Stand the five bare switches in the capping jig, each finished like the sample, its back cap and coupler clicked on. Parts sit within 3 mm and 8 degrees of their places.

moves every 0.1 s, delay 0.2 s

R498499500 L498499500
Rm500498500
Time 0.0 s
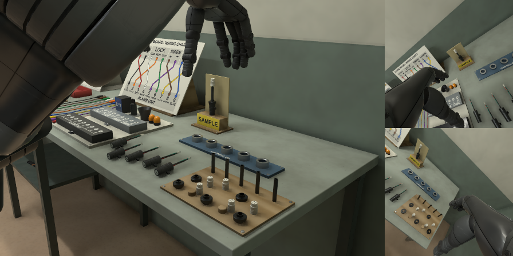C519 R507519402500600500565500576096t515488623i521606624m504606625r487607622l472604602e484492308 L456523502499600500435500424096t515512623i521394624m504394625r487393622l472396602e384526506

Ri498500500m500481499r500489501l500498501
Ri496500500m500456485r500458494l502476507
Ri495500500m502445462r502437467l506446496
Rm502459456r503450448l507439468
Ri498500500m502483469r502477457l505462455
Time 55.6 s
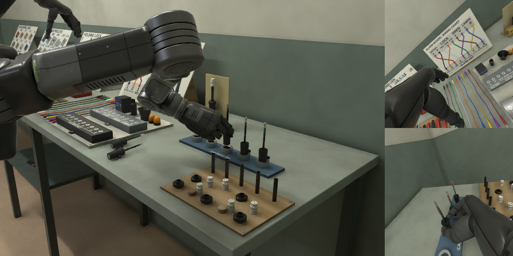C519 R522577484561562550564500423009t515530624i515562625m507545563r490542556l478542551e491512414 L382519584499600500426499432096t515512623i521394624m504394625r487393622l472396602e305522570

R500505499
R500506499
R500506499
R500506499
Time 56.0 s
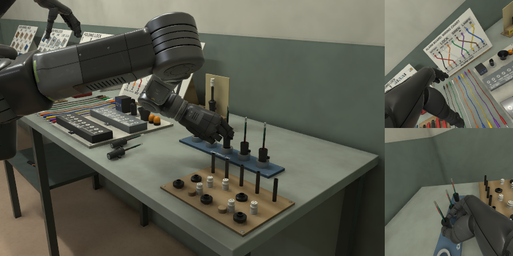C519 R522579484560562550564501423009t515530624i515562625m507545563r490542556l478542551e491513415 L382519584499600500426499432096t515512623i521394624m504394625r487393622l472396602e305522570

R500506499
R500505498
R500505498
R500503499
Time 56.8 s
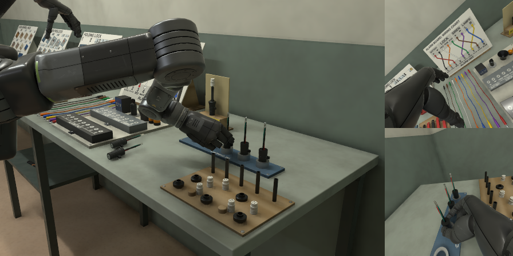C519 R523584484560562550564500423009t515530624i515562625m507545563r490542556l478542551e491516416 L382519584499600500426499432096t515512623i521394624m504394625r487393622l472396602e305522570

hold
Rt501505499i501495499
Rt499500500i500500501
Rt500499500i500501500
Rt500498500i500501500
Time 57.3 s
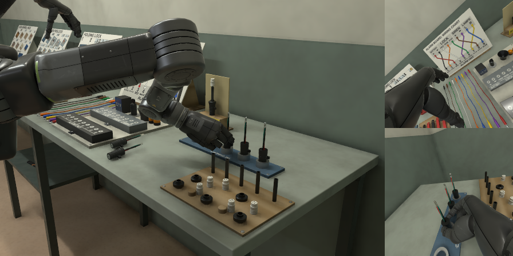C519 R523584484560562550564500423010t515529624i515563626m507545563r490542556l478542551e491516416 L382519584499600500426499432096t515512623i521394624m504394625r487393622l472396602e305522570

Rt500498500i500502499
Rt500497500i500503500
Rt500495500i500506500m500499504r500500503l500499503
Rt500497500m500499506r500499504
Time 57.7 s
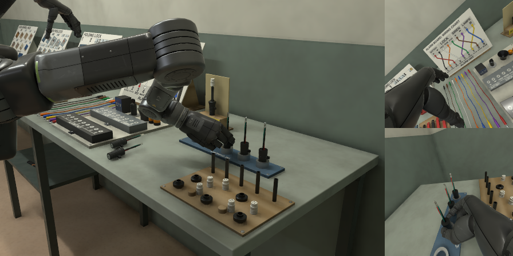C519 R523584484560562550564501423013t515527624i515565625m507545563r490542556l478542551e491516416 L382519584499600500426499432096t515512623i521394624m504394625r487393622l472396602e305522570

Rm499500506r501497505l501498506
Rm499500506r500499506l500499503
Rm500500505l500500503
Rm500499504r500501503l500500502
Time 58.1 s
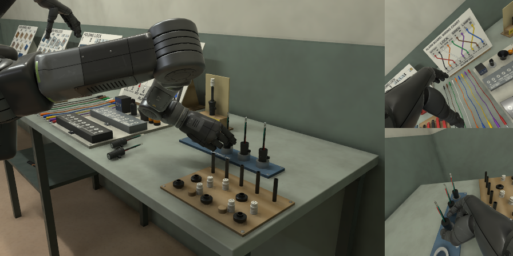C519 R523584484560562550564501423019t515524624i515570626m506544569r490540561l478540555e491516416 L382519584499600500426499432096t515512623i521394624m504394625r487393622l472396602e305522570

Rm500500502r500500502
Rm500500502
Rr500500501l501500501
R499498499
R497491497
R494481494l500499501
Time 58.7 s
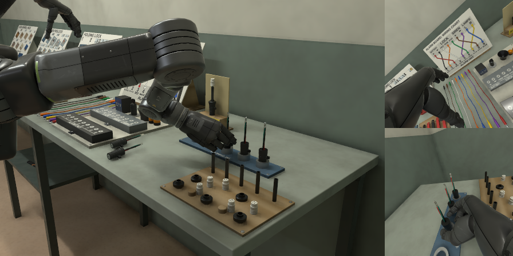C519 R523584484560562550564501423019t515524624i515571626m506544574r490540566l479540558e491516416 L382519584499600500426499432096t515512623i521394624m504394625r487393622l472396602e305522570

R488470491499500501500
R482465490498500503500
R477471494494500506500e494479495
R475482498490500510500
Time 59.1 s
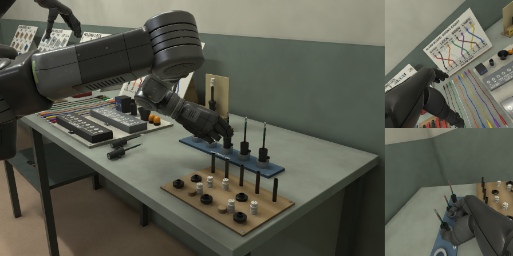C519 R519575482559563550564500423019t515524624i515571626m506544574r490540566l479539559e491512413 L382519584499600500426499432096t515512623i521394624m504394625r487393622l472396602e305522570

R474489501488499512500
R474493501488499513500
R474494501488499513500
R474493501488499513500
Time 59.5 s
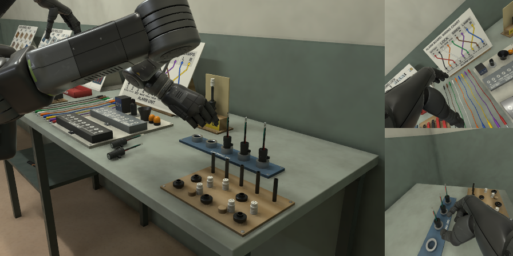C519 R508569481549577541564499424019t515524624i515571626m506544574r490540566l479539559e488505412 L382519584499600500426499432096t515512623i521394624m504394625r487393622l472396602e305522570

R473493501488499513500
R474494501489499513500
R475494502488499513500e494490516
R476494503488499513500e491485518
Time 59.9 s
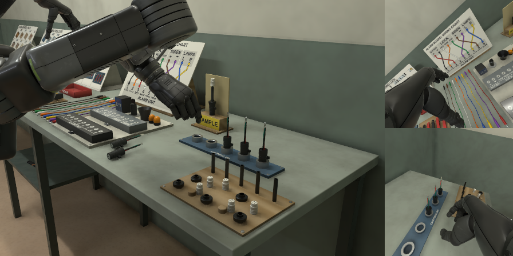C519 R497567481533590527566498425019t515524624i515571626m506544574r490540566l479539559e487501417 L382519584499600500426499432096t515512623i521394624m504394625r487393622l472396602e305522570

R475494503488499513500e488481520
R474496502488499513500e486481520
R473501501488499513500e487485522
R473506502488500513500
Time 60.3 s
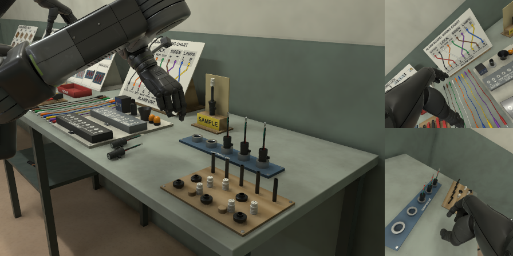C519 R486565482515598511567498426019t515524624i515571626m506544574r490540566l479539559e483495424 L382519584499600500426499432096t515512623i521394624m504394625r487393622l472396602e305522570

R473508502489500513500
R473511501488499513500e493503524
R473510502489499513500e488498525
R473510503489499513500
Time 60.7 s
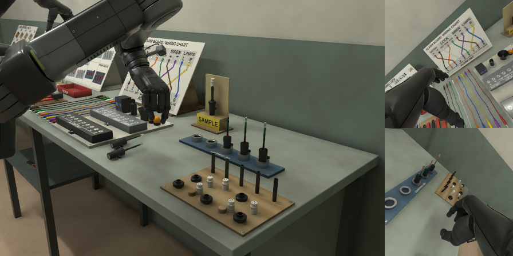C519 R473568483497600494568498426019t515524624i515571626m506544574r490540566l479539559e480492434 L382520584499600500426499432096t515512623i521394624m504394625r487393622l472396602e305522570

R472510503489499513500
R472511502488499513500
R473511502488499513500
R474513502488499513500
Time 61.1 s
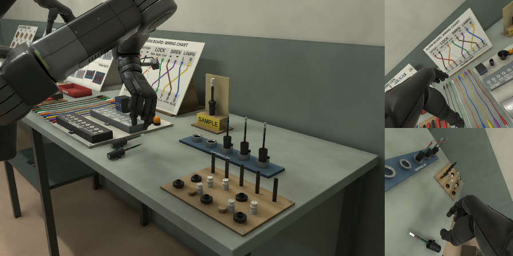C519 R461572484479595478569499428019t515524624i515571626m506544574r490540566l479539559e476494444 L382519584499600500426499432096t515512623i521394624m504394625r487393622l472396602e306523570

R478519501489499512500e496521524
R483527500491499511500
R491532499494500507500
R498533499497500504500
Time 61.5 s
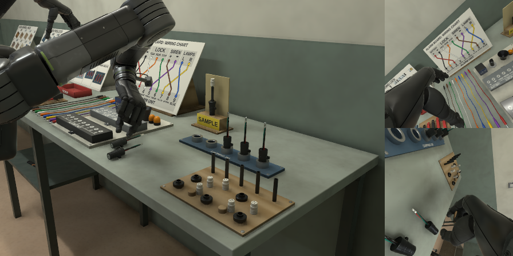C519 R451578484463585462570499429019t515524624i515571626m506544574r490540566l479539559e475502454 L382519584499600500426499432096t515512623i521394624m504394625r487393622l472396602e306522570

R500525500
R500516500
R499507499
hold
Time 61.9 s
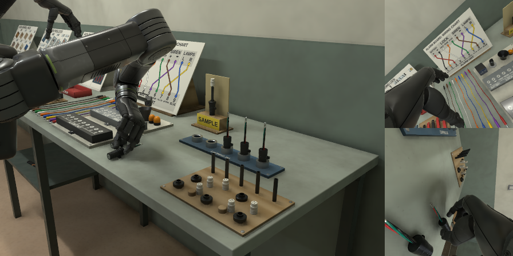C519 R449590485459581459571500429019t515524624i515571626m506544574r490540566l479539559e475512459 L382520584499600500426499432096t515512623i521394624m504394625r487393622l472396602e305522570

R500500499
hold
hold
Rt500504500i499494499
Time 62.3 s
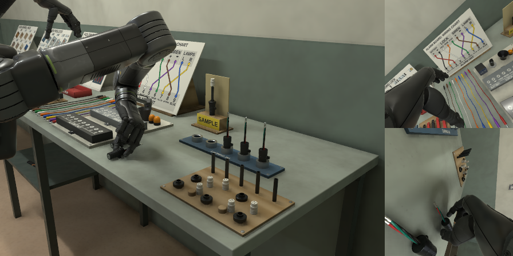C519 R449591485459581459571500429019t515524624i515571626m506544574r490540566l479539559e475513460 L382519584499600500426500432096t515512623i521394624m504394625r487393622l472396602e305522570

hold
Rt500504500i500495500
Rt500504500i500496500
Ri500496500
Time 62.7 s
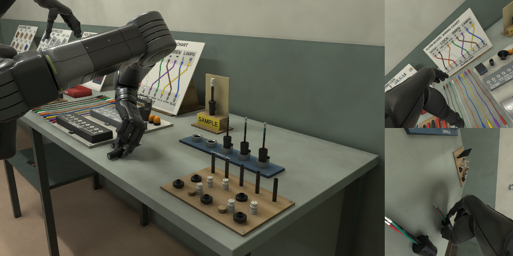C519 R449591485459581459571500429013t515527624i515566625m507544574r490540566l479539559e475513460 L382519584499600500426499432096t515512623i521394624m504394625r487393622l472396602e305522570

Rt500501500i501495500
Rt500503499i500496499m500500499
Rt501507498i501493498m500500497r500500498l500501498
Rt501510497i501492497r500500497l501500497
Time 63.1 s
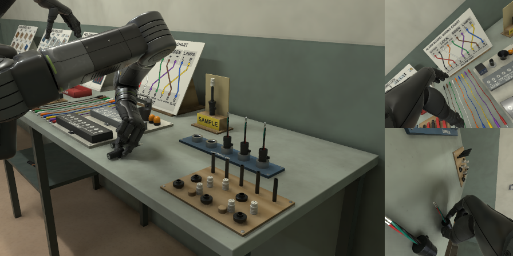C519 R449591485459581459571500429011t515528624i515563626m507544574r490540566l479539559e475513460 L382519584499600500426499432096t515512623i521394624m504394625r487393622l472396602e305522570

Rm500500497l501501497
Rt501510498i502491498m500500497r500500497l501501498
R500497498m500500497r500500497l501500498
R500489498m500500497l500500498
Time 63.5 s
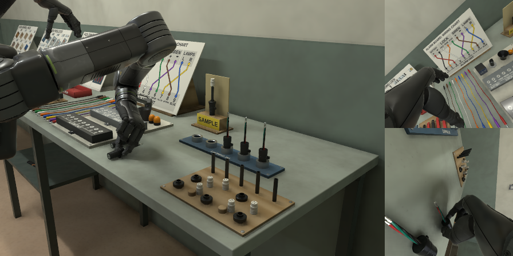C519 R449591485459582459571500429009t515529624i515562625m507544571r490540563l479540556e475513460 L382519584499600500426499432096t515512623i521394624m504394625r487393622l472396602e305522570

R500479499m500500497r500500497l500500498e497484497
R503469499502500497500
R508464499505500495500m500500497r500501497l500501498
R513469499508500492500
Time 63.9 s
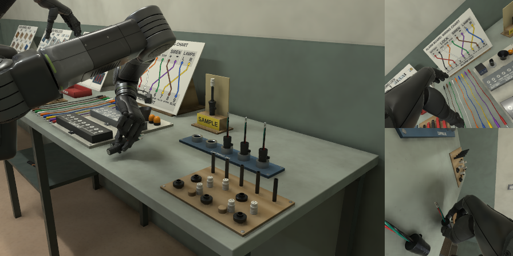C519 R449586485459582459570500429009t516529624i516563626m507544567r490540560l479540554e475510459 L382520584499600500426499432096t515512623i521394624m504394625r487393622l472396602e305522570

R517481500511500489500m500500497r500501498l500501498
R519489501512501487500
R520490502513501487500
R520489502512501487500m500501499r499501499l500501499
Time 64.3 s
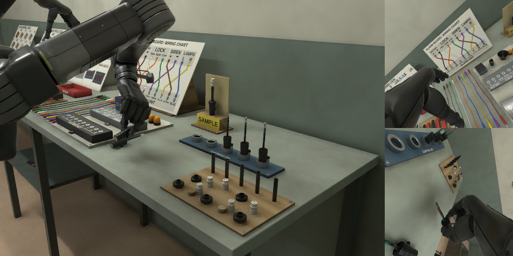C519 R455576485471591470570500429009t516529624i516563626m507544564r490541557l479541552e475500452 L382519584499600500426500432096t515512623i521394624m504394625r487393622l472396602e306523570

R520488501512500487500
R520488501513500486500
R519489501513501487500
R520489501513501487500e498486486
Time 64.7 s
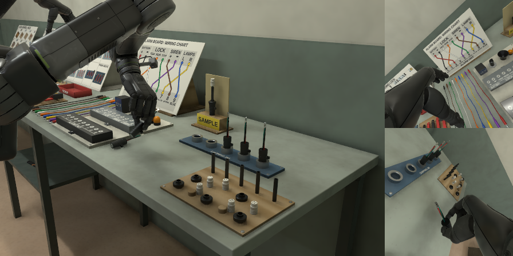C519 R464572487488598487570499428009t516529624i516563626m507545563r490542556l478542551e475494446 L382519584499600500426499432096t515512623i521394624m504394625r487393622l472396602e306523570

R520489501512501487500
R520489501512500487500
R520491501513500487500
R521492501513501487500
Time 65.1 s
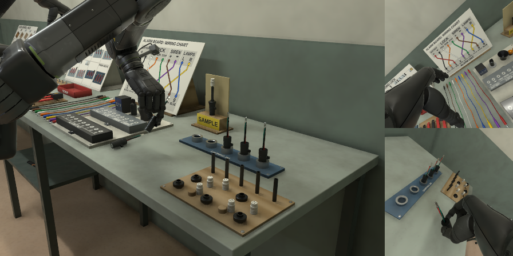C519 R473568489507600505568499427010t516530624i516563626m507545563r490542556l478542551e475488439 L382519584499600500426500432096t515512623i521394624m504394625r487393622l472396602e305522570

R523494501512501487500
R526497503512501487500
R529500503513501486500
R530503503513500487500
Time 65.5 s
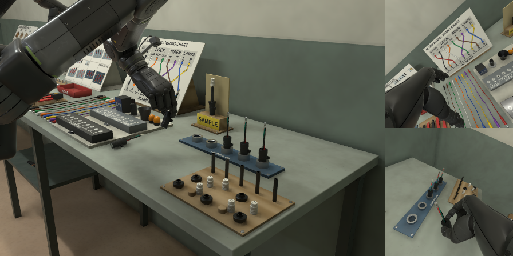C519 R483566490525594522568499427009t515530624i516563626m507545563r490542556l478542551e475486434 L382519584499600500426499432096t515512623i521394624m504394625r487393622l472396602e305522570

R529504502512500487500e512515492
R530503502512501487500e515521491
R531503503513501487500e517525491
R531502504513501486500
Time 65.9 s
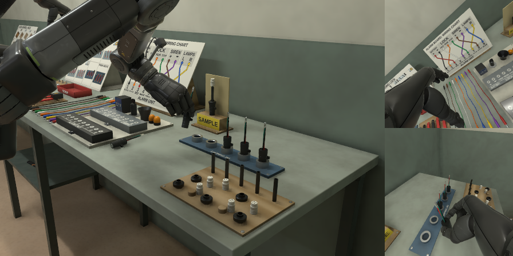C519 R496567493542583537567499426009t515530624i516563626m507545563r490542556l478542551e478489431 L382520584499600500426499432096t515512623i521394624m504394625r487393622l472396602e305522570

R528504503513500487500e512522494
R521514501510500490500e514529496
R515523500506500494500
R507520501503500496500
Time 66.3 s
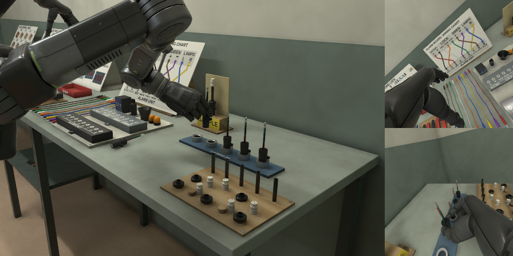C519 R509569495556566550567500425009t516530624i516563626m507545563r490542556l478542551e484498428 L382520584499600500426499432096t515512623i521394624m504394625r487393622l472396602e305522570

R501517500
R499508499
hold
hold
